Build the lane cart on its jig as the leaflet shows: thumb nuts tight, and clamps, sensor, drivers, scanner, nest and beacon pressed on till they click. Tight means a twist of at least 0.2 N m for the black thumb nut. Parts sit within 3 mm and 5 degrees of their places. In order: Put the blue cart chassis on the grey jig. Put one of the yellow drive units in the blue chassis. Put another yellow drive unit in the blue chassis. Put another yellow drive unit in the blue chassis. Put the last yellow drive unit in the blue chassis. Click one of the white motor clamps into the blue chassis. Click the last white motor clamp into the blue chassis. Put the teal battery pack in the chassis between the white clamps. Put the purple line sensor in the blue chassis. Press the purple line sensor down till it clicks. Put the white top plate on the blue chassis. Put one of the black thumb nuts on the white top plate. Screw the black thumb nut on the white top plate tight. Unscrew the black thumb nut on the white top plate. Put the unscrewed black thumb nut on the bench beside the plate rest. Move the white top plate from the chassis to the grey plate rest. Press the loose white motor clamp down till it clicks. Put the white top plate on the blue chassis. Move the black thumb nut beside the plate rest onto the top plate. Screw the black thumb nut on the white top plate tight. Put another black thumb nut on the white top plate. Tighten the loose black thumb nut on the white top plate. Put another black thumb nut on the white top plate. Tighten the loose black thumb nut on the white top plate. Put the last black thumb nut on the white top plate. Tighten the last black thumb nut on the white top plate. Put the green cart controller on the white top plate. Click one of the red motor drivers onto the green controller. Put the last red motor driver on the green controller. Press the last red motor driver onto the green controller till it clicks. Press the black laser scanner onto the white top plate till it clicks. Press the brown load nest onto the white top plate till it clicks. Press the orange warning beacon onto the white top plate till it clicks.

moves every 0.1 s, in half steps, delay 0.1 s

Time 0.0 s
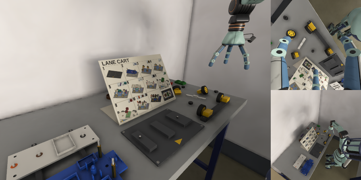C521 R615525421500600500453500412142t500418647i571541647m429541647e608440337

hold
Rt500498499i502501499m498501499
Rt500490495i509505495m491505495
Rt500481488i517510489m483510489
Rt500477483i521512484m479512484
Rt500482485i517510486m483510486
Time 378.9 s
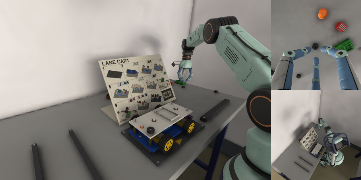C521 R590568494500600500549500587031t500476646i521512647m480512646e590488410

hold
hold
R502522498t500496500i503502500m496502500
R507542497
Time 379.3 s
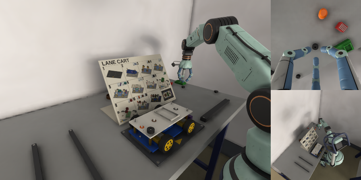C521 R590568494500600500548500588031t500476646i521512647m480512646e590488410

R507548497i503502500
R504542499
R502532500t500499500
R500520500
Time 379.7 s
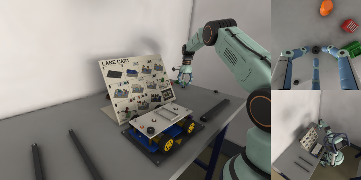C521 R592577494500600500548500588039t500473646i524514647m476514646e590490411

R500510500
hold
hold
Rt500505500i496498500m504498500
hold
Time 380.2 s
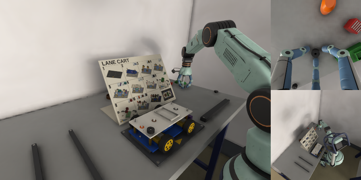C521 R592580494500600500548500588040t500472646i524514647m476514646e590491412

Ri496497500m504498500
Rt500505500i496497500m504497500
Ri496497500m504497500
Rt500504500i495498500m504497500
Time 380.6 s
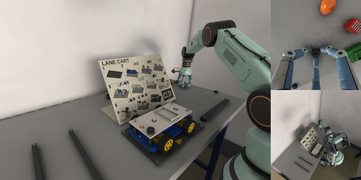C521 R592580494500600500548500588029t500478646i520511647m480512646e590491412

Rt500505500i495498500m504498500
Ri498499500m504498500
Rt500502499i496498498m504498498
Rt500505497i491494495m509495495
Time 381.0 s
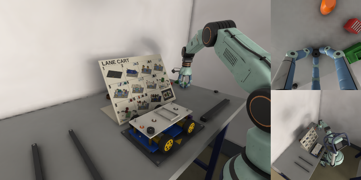C521 R592580494500600500548500588022t500482647i517510647m483510647e590491412

Rt500509495i486492492m513492492
Rt500510495i486492492
R498496498500496498500i486493493
R495480487500480500500
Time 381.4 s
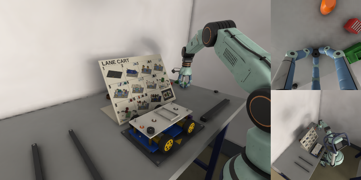C521 R592580494500600500548500588019t500482646i516508646m485509646e590491412

R488462469500458500500
R476456438500432500500
R463460409500412500500
R457466391500404500500
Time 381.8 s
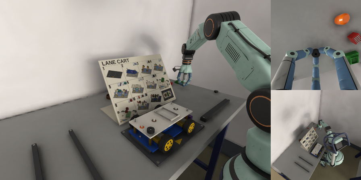C521 R589574487500600500518500598019t500482646i516508646m485509646e588481405

R455472381498398500500
R456474383498400500500
R454474383498400500500
R453476380496400499500
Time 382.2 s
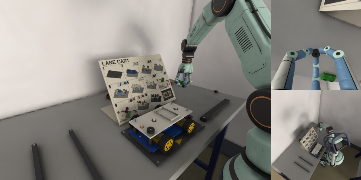C521 R579567462500600501446499584019t500482646i516508646m485509646e583463385

R453476380496400499500
R453474380496398499500
R453474380496398499500
R454476383498398500500
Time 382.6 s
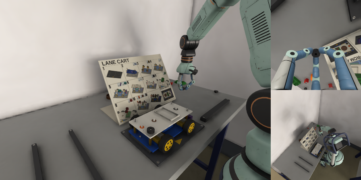C521 R568561432501600501401501514019t500482646i516508646m485509646e582449359

R453474380498396502500
R454474383496400501500
R453474380496398499500
R454476385498402500500
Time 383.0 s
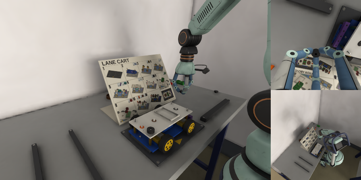C521 R559557409500600501414501449019t500482646i516508646m485509646e586445343

R457478391498408500500i486494493m511492494
R466482416496428501500
R477486442496448501500
R488492471498474502500
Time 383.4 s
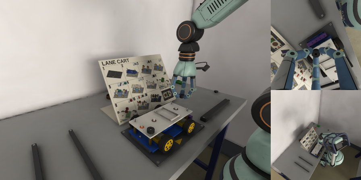C521 R550552385500600501469501405019t500482646i516509646m485508646e599443329

hold
R498500500498500500500
R498500500498500500500
hold
